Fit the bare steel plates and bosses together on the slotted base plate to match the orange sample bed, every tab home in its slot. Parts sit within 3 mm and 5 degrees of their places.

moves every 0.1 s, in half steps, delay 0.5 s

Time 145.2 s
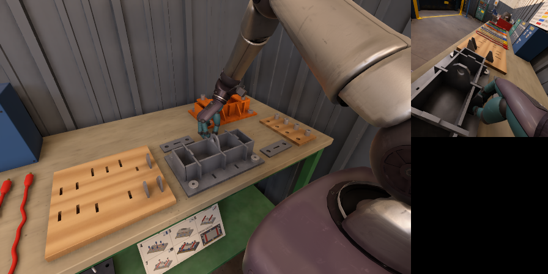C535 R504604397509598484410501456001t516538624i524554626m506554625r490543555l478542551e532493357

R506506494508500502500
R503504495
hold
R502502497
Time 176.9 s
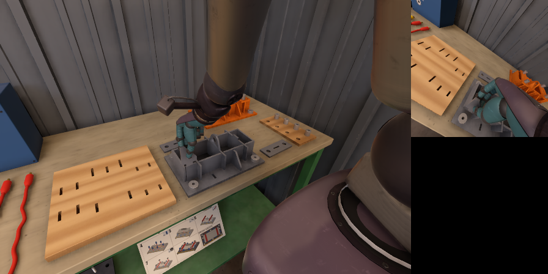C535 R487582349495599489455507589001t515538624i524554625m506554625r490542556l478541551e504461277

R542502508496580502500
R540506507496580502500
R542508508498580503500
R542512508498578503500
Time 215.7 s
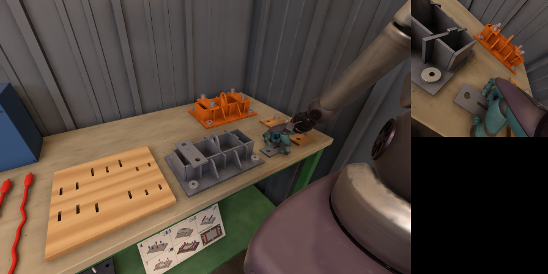C535 R567616394502600497448504585028t515517608i516576607m506544570r490540562l479540556e601484340

R499496497
R499480497497500501500m500501498r500501498
R498454496497498501500
R493428496500494500500
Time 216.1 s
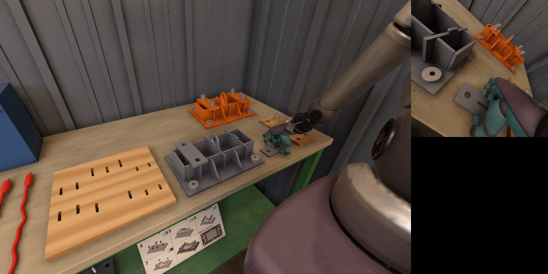C535 R567616394502600497447503585027t515518608i516577607m506544566r490541559l478540553e602484340

R489412496501486498500
R480410495503476499500
R468420495502464501500
R458432492502454504500
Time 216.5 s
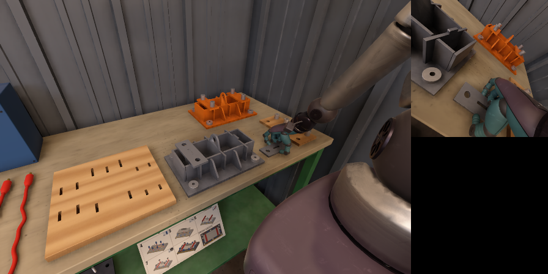C535 R567615393502600496448504585027t517518608i516577608m506544563r490542557l478541552e603484339

R447446492502444504500
R441460491501436505500
R434472490501430505500e524604523
R431484488501426505500
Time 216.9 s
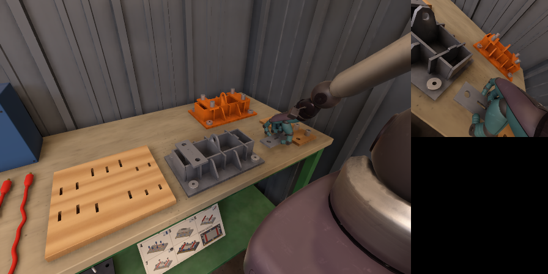C535 R565602393503600496441505581027t517518608i516577608m506545563r490542556l478541551e620489323

R431492488501426505500
R433496489501426503500
R431498488500426504500
R431500488500426504500e452556579
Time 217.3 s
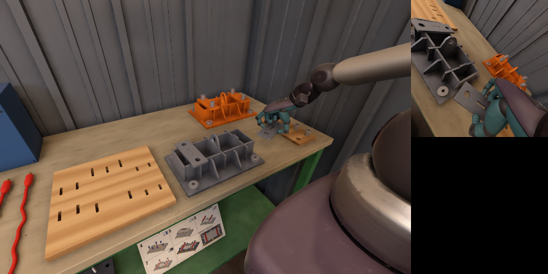C535 R557592392502600498419503558027t517518608i516577608m506545563r490542556l478541551e631503317

R431502488500426504500
R433504489500428504500t500524490i505476489r499501500
R442506489498438503500
R457508491499452502500
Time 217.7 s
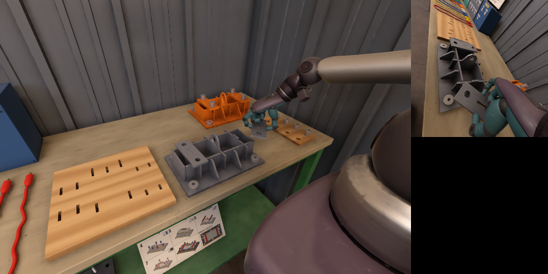C535 R545591390500600499401500517027t517518608i516577608m506545563r490542556l478541551e630519326

R474506492499472502500
hold
R498498496500496500500
hold
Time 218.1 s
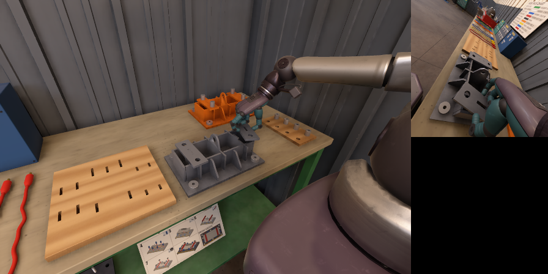C535 R533591388498600499404497471027t517518608i517577608m506545563r490542556l478541551e621527340

hold
hold
R501502498499502502500
R503506499497504501500
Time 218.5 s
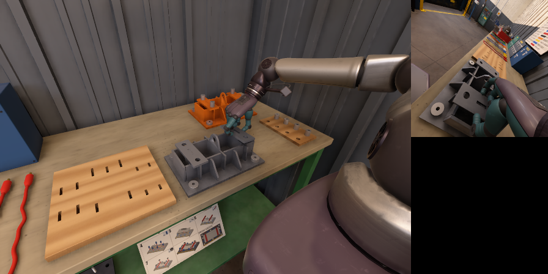C535 R527593387497600497413496451027t516519608i519577608m506545563r489543556l478541551e615530347

R503510499496504502500
R501510498
R499510497t503524490
R499508497
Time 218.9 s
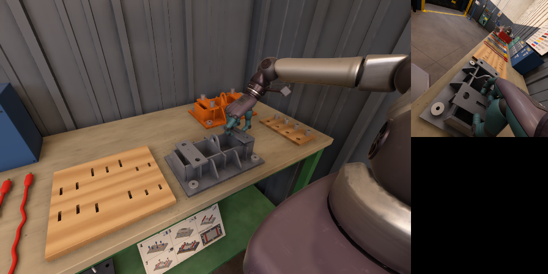C535 R527593387497600497413496450027t515519609i519577608m506545563r489543556l478541551e614530347

R499506497
hold
R498504496
hold
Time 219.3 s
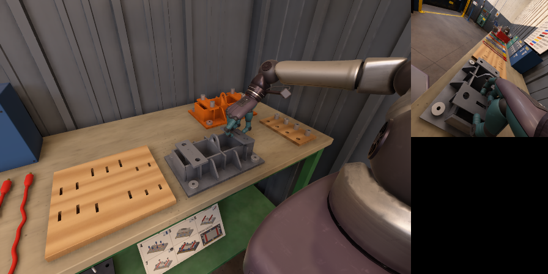C535 R527595388496600495412494452027t515519609i519577608m506545563r489543556l478541551e615532347

R496504495
hold
R497506494t504524490i501476490
R497506494
R497504494502500497500e496504502
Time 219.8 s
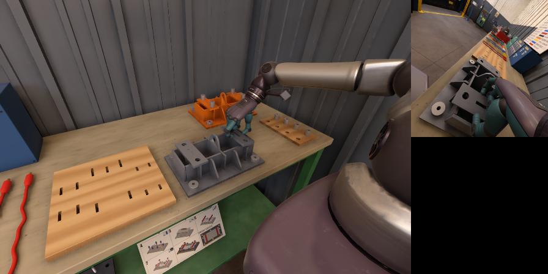C535 R527596387495600495412494452027t516518609i519577608m506545563r489543556l478541551e615532347

R496502495506500490500
R496504495508500486500
R496504495510500483500
R498506496509502484500
